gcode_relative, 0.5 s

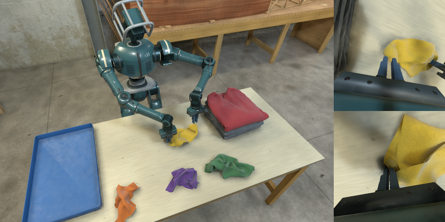R 523 70 819, 0 4 -100, -1 100 4, 5. L 488 279 907, 14 -1 -99, 16 -99 3, 12. Base. Camera 1319 -227 1938, -67 24 -70, 34 94 0

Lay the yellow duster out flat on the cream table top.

T1 G91 G1 X-2.4 Y-7.5 Z52.5 A0.9 B-1.8 C-1.9 S0.0
T2 G91 G1 X-4.7 Y10.3 Z21.2 A-3.5 B-3.7 C-7.8 S39.7
